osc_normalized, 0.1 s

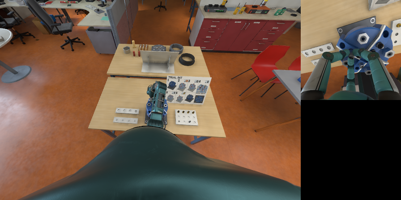R 563 -71 216, 0 0 -100, -82 -57 0, 11, tips 0 -13 152, 12 7 152, -12 7 152. Camera 99 -6 958, 52 -5 -85, -9 -100 0

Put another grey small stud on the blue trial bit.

[0.000, 0.001, -0.004, 0.000, 0.000, 0.000, 1.00, 0.000, 0.000, 0.000, 0.000, 0.000, 0.000, 0.000, 0.000, 0.000]
